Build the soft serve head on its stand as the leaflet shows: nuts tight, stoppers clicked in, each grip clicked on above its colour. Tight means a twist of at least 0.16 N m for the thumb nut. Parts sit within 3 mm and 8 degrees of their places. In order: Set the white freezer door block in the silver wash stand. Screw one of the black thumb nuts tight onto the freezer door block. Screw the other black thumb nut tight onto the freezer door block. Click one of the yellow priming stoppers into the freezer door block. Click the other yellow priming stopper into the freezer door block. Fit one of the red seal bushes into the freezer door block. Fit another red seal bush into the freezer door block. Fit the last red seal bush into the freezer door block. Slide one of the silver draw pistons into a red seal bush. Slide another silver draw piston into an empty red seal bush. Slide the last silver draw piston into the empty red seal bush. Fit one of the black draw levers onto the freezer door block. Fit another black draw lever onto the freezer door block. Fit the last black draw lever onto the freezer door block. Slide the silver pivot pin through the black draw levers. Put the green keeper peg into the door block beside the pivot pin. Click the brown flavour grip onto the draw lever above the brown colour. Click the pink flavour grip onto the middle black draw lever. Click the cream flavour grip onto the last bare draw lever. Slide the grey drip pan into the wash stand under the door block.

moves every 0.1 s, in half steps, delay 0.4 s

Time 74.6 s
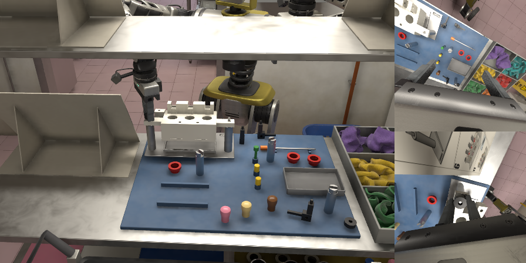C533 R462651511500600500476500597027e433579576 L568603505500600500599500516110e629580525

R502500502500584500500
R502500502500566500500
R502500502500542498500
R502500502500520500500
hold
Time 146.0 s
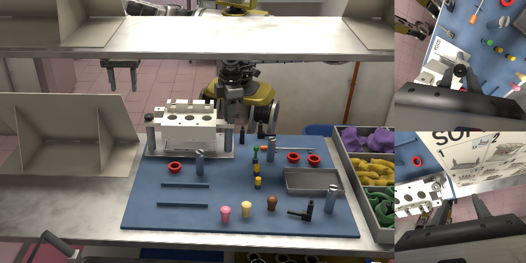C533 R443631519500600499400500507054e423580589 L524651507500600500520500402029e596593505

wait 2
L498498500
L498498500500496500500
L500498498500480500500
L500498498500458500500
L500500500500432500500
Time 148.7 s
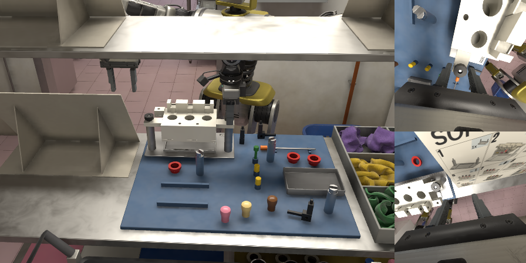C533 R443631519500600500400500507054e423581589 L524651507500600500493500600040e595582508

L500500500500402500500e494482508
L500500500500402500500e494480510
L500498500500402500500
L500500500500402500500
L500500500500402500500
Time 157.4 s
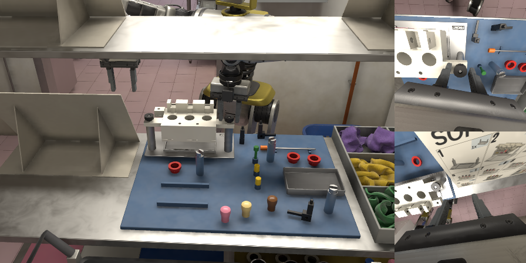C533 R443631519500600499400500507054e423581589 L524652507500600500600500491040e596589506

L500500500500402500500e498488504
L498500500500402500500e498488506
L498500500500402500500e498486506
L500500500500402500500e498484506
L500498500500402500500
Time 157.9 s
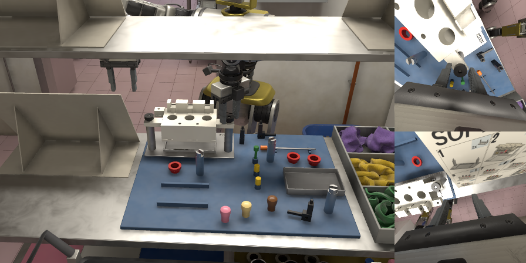C533 R443631519500600499400500507054e423580589 L524652507500600500568500573040e595586507

L500500502500402500500
L500500500500402500500
L500500500500402500500e496482508
L500500500500402500500e496478508
L500500500500402500500e496480508
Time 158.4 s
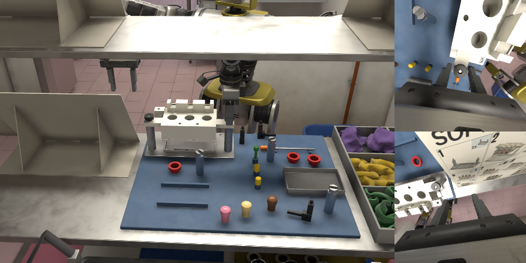C533 R443631519500600499400500507054e423581589 L524652507500600500494500600040e595582508

L500502500500402500500e496482508
L502502500500402500500e494482508
L500500500500402500500e494480510
L500500502500402500500e492480510
L500500500500400500500e492478512
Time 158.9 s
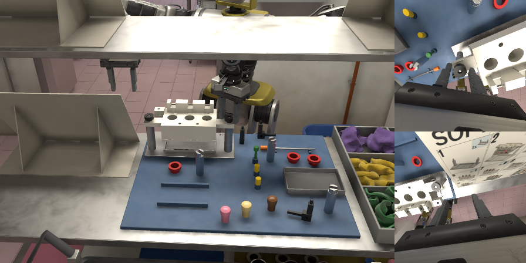C533 R443631519500600499400500507054e423581589 L524652507500600500413500549040e593577511

L500498500500400500500
L500498500500402500500
L500500500502402500500
L500502500502406500500
L500500498500422500500
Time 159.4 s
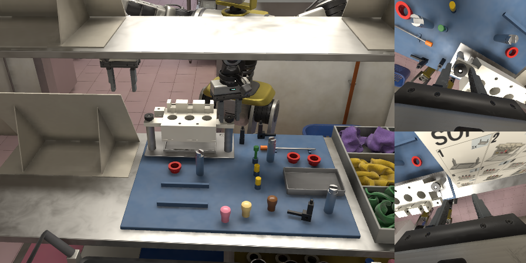C533 R443631519500600500400500507054e423581589 L524652507500600500405500470040e592573513

L500500500500444500500
L500500500500470500500
hold
hold
L500500500500500500493
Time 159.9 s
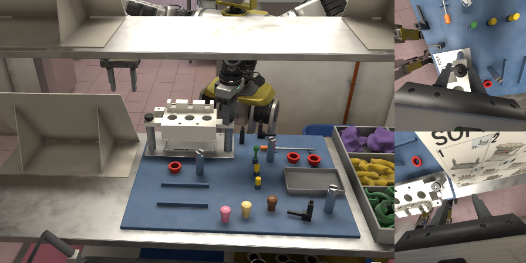C533 R443631519500600500400500507054e423581589 L524652507500600500459500409040e589567516

hold
L500500500500500500493
hold
L500500500500500500493
hold
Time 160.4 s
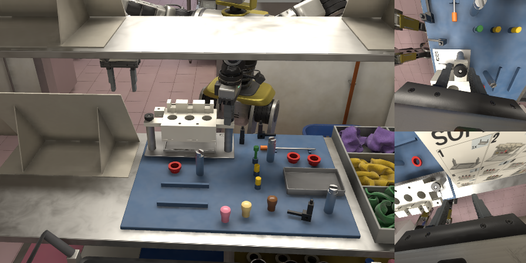C533 R443631519500600499400500507054e423581589 L524652507500600500472500404033e589566516

L500500500500500500493
L500500500500500500504
L500502500500504500500
L500502500500520500500
L500502500500540500500
L500502500500566500500
L500502500500586500500e506516490
L500502500500596500500
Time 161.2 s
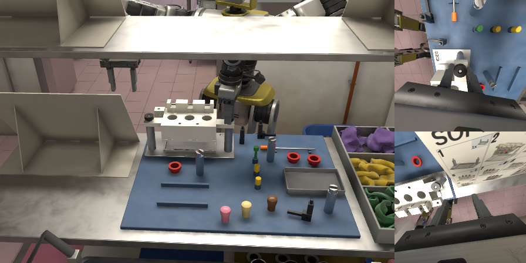C533 R443631519500600499400500507054e423581589 L524652507500600500467500406029e589567516

L500502500500596500500
L500502500500596500500
L500502500500598500500
L500502500500596500500
L500502500500596500500
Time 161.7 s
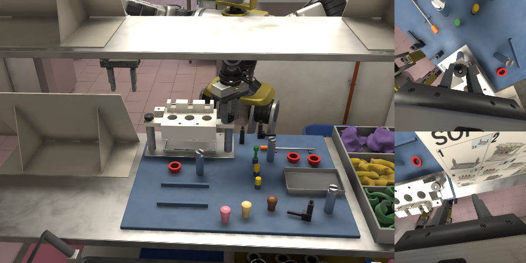C533 R443631519500600499400500507054e423581589 L524652507500600500412500453029e591572513

L500502500500596500500e506514492
L500500500500596500500e504512494
L500500500500596500500e506516494
L500500500500596500500e506518494
L500500500500596500500e506516492
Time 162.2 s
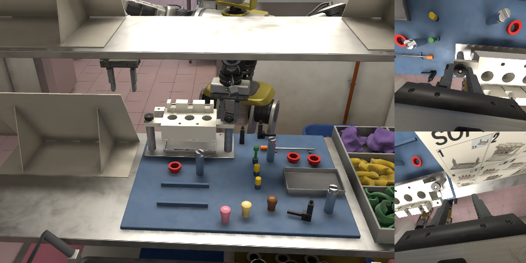C533 R443631519500600499400500507054e423580589 L524652507500600500408500539029e593577510

L500500500500596502500e506516492
L500500500500596502500e506516494
L500500500500596500500e504516496
L500500500500596500500e504516496
L500500500500596500500e504514494
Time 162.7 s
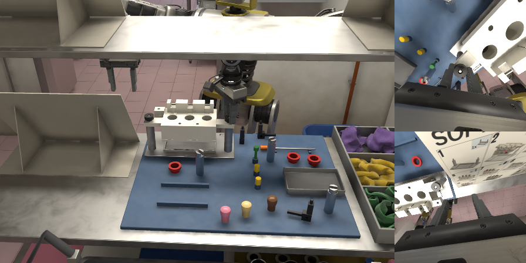C533 R443630519500600499400500507054e423581589 L524652507500600500463500593029e594581509

L500500500500596500500e502514494
L500500500500598500500e502512496
L500500502500598500500e502514496
L500500502500594500504e502512496
L500500502500578500500
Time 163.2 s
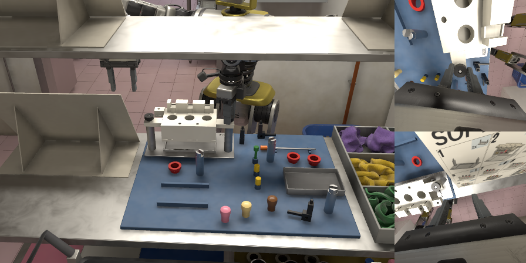C533 R443630519500600499400500507054e423580589 L524652507500600500556500583029e595586507

L500500500500558500500
L500500500500534500500
L500502500500514500504
hold
hold
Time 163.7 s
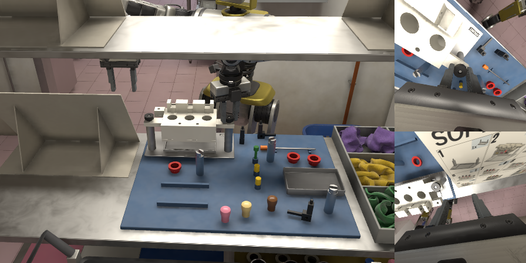C533 R443631519500600499400500507054e423580589 L524652507500600500596500528029e596588506

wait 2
L500500500500508500500
L500500500500518500500
L500500500500530500500
L500500500500538500500
L500500500500540500500
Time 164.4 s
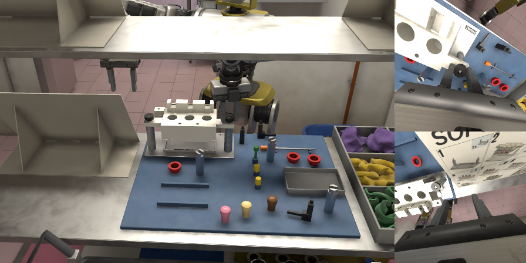C533 R443631519500600500400500507054e423581589 L524652507500600500598500518029e596589506

L500500500500538500500
L500500500500532500500
L500500500500524500500
L500500500500512500500
L500500498500504500504
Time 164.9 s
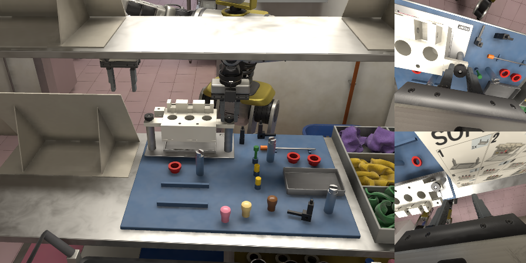C533 R443631519500600500400500507054e423581589 L524652507500600500599500490029e596590506

hold
hold
hold
hold
L500500500500506500500e500494502
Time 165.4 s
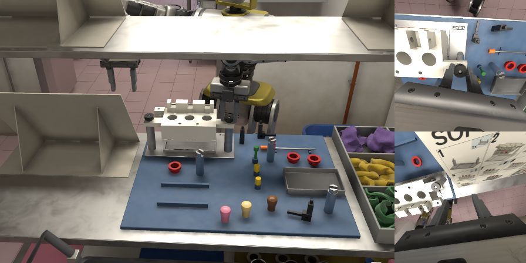C533 R443631519500600499400500507054e423581589 L524652507500600500597500475027e596591506

L500500498500516500500
L500500500500528500500
L500500500500536500500
L502500502500542500500
L502500502500542500500
L502500500500534500504
L500500500500524500500
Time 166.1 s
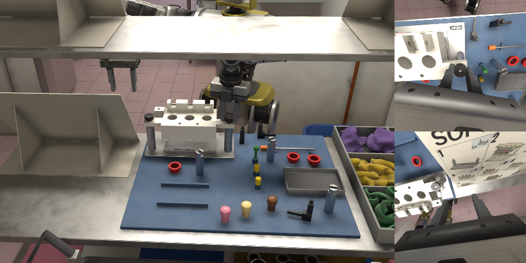C533 R443631519500600500400500507054e423581589 L524652507500600500591500459028e596591506

L500500500500514500500
hold
hold
hold
hold
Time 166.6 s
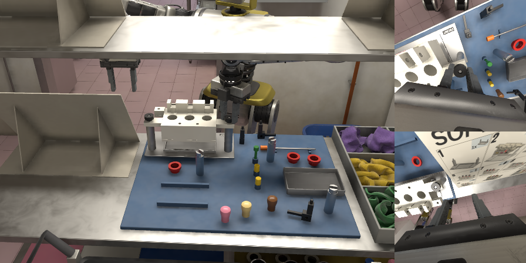C533 R443631519500600499400500507054e423581589 L524652507500600500579500438029e596592505

L500500500500508500500
L500500500500516500500
L500500500500524500500
L500500500500530500500
L500500498500532500500e500496500
L500500498500530500500
L500500500500526500500
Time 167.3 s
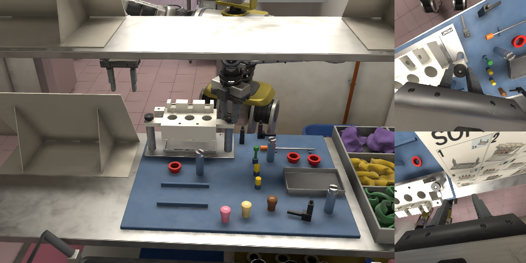C533 R443631519500600499400500507054e423581589 L524652507500600500575500434029e596592505

L502502500500518500500
L502502500500510500500
L502502500500504500504
hold
hold
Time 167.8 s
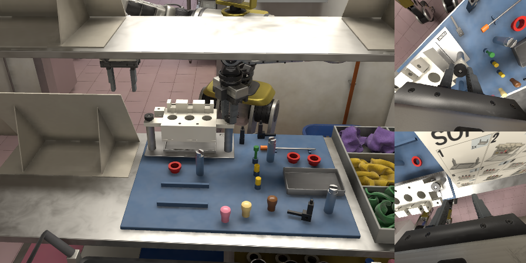C533 R443631519500600499400500507054e423580589 L524652507500600501553501416028e596593505

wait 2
L500502500500504500500
L500502500500512500500
L500502500500520500500
L500500500500526500500
L500500500500532500500
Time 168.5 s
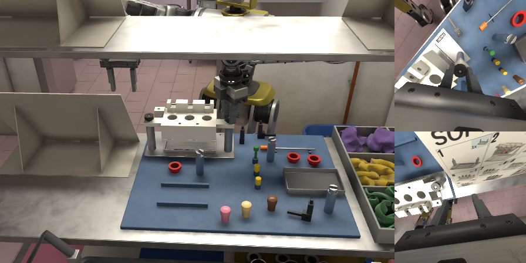C533 R443631519500600499400500507054e423580589 L524652507500600500550500414027e596593505

L500500500500534500500
L500500500500528500500
L498500500500520500500
L498500500500512500500
hold
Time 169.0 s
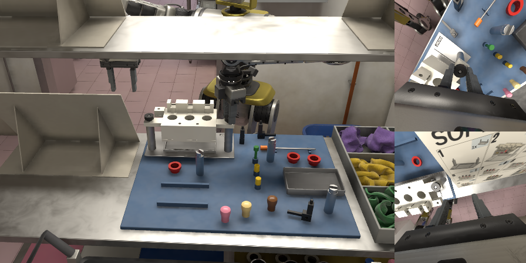C533 R443631519500600500400500507054e423580589 L524652507500600500532500405028e596593505

hold
L500500500500502500515
L500500500500502500511
hold
hold
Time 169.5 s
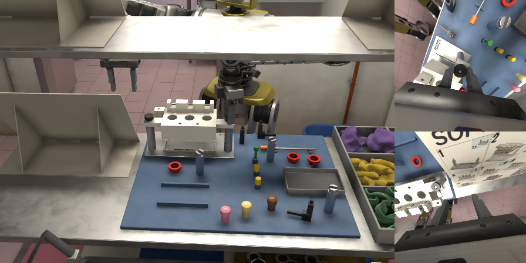C533 R443631519500600499400500507054e423580589 L524652507500600500521500402029e596594505

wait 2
L500500500500498500500
L500500500500484500500
L500498500500466500500
L500498502500446500500e500488504
L500500502500432500500e500486504
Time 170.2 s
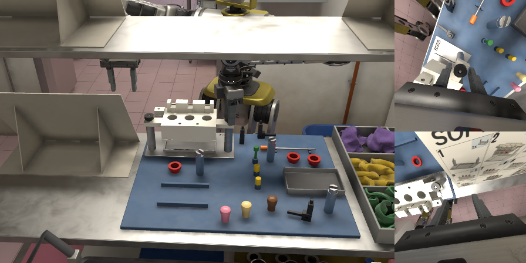C533 R443631519500600499400500507054e423580589 L524652507500600500521500402040e596594505

L500500500500426500500
L500498500500426500500
L500500500500438500500
L500500500500456500500
L500500500500476500500
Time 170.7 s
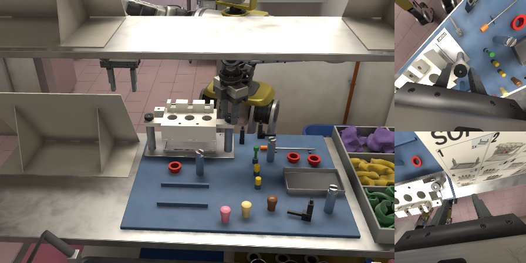C533 R443631519500600500400500507054e423581589 L524652507500600500560500420040e596592505

L500500500
hold
hold
L500500500500500500460
hold
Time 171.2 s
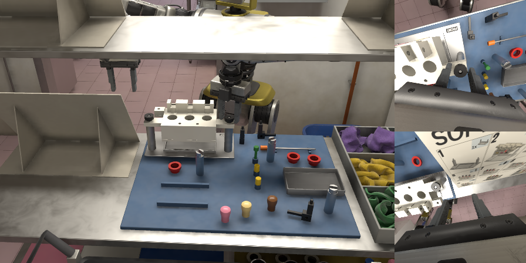C533 R443631519500600499400500507054e423581589 L524652507500600500587500451040e596591506

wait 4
L498502500500506500500
L500500500500518500500
L500500500500536500500
L500500500500552500500e500500500
L500500500500554500500
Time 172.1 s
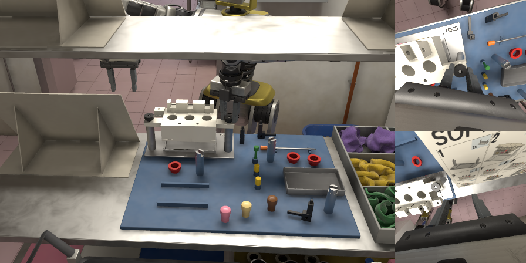C533 R443631519500600499400500507054e423581589 L524652507500600500587500451028e596591506

L498500500500544500500
L498500500500530500500
hold
hold
hold
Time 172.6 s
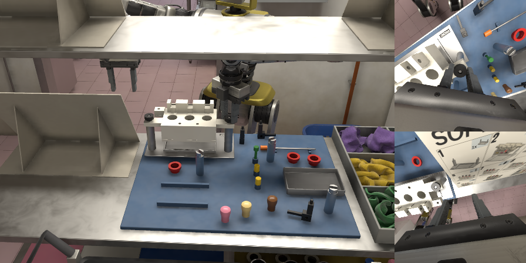C533 R443631519500600499400500507054e423581589 L524652507500600500564500423029e596592505

L500500500500502500515
L500500500500502500507
hold
hold
hold
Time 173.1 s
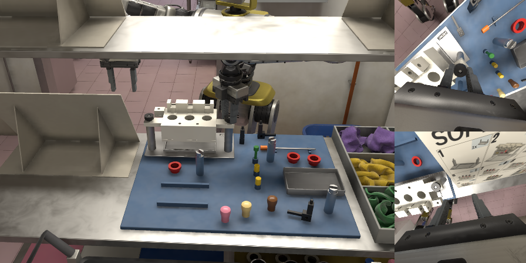C533 R443631519500600500400500507054e423581589 L524652507500600500559500419044e596592505

hold
L500494500
L502484500
L502468500500498500500
L502458498500496500500
L506466492500492500500
L511482482500484500500
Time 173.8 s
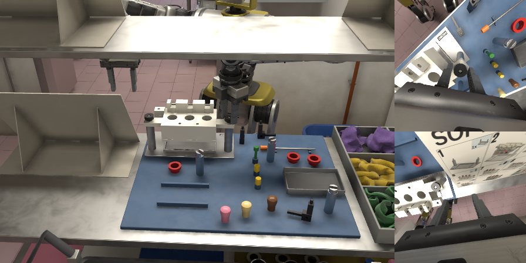C533 R443631519500600500400500507054e423581589 L524651507500600500558500419036e596592505

L517496477500478500500
L521504473500472500500
L523508467500468500500
L525508465500466500500e522500505
L527508463500464500500
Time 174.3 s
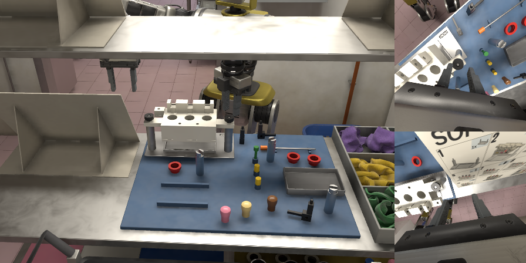C533 R443631519500600499400500507054e423581589 L526643505500600500565500424036e598590507

L527506463500464500500
L527508461500464500500
L527508461500466500500
L527506463500464500500
L527504465500466500500
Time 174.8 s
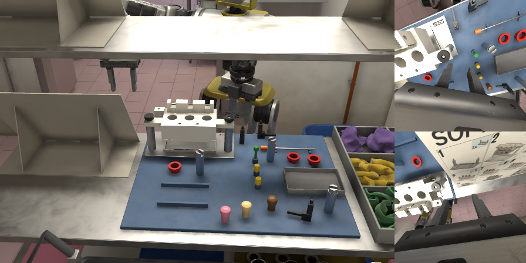C533 R443631519500600499400500507054e423581589 L532645496500600500585500447036e604591508

L525506467500468500500
L523510471500472500500
L519524473498478500500
L515538474498484500500
L509548482500490498500e498514496
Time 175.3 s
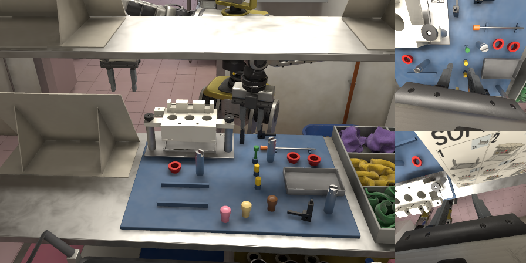C533 R443631519500600499400500507054e423581589 L539647487499600501597501474036e608592508

L504552488e496514496
L500548492500500500500e496516496
L502544494e498516496
L500542496
L498544498
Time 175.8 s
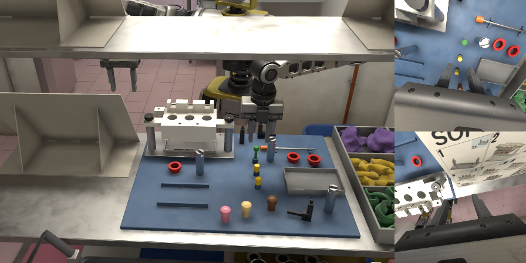C533 R443631519500600499400500507054e423581589 L543656479500600500600500493036e609596508

L498536500
L500524500
L500512500
hold
hold
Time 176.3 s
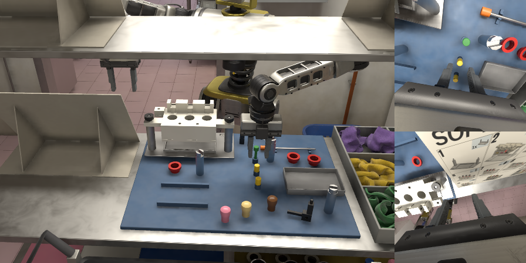C533 R443631519500600499400500507054e423580589 L543668478500600500600500493036e608600507

hold
L500506500
L500516500
L500526500
L500530500
L500528500
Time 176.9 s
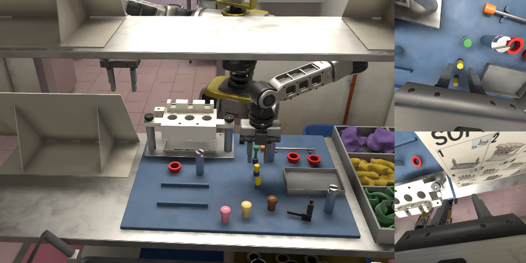C533 R443631519500600499400500507054e423580589 L543670478500600500600500493036e608601507

L498522500
L498514500
hold
hold
hold
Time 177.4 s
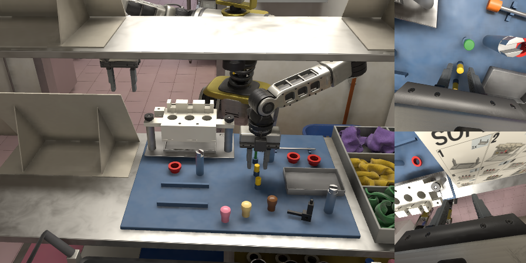C533 R443631519500600499400500507054e423580589 L543677478500600500600500493036e607604506

L500498500500500500464
hold
hold
L500500500
hold
hold
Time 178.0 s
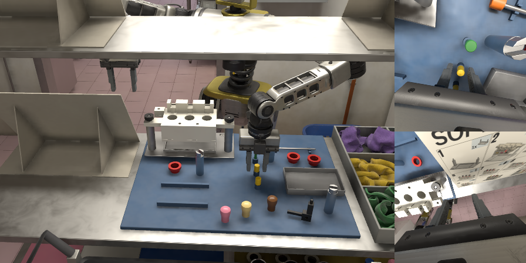C533 R443631519500600499400500507054e423580589 L543678478500600500600500493015e607605506

L500492500
L500484500
L502476500
L500472500
L496466502
L492458504
L488450508
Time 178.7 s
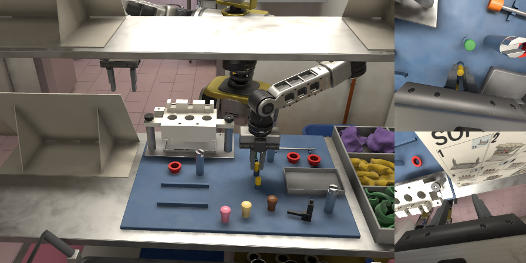C533 R443631519500600500400500507054e423580589 L543676478500600500600500493014e607604506

L482442509
L474430511e482464501
L468420513
L457418519
L447426526
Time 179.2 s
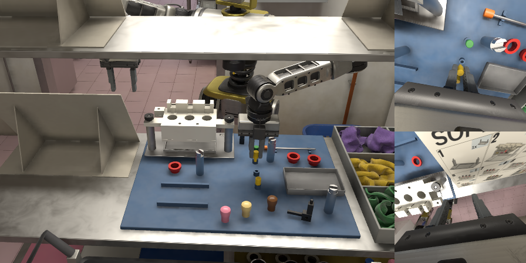C533 R443631519500600500400500507054e423580589 L541664479500600500600500493014e608600507

L433444534
L421462537
L413484539
L411498541e422486499
L411504541
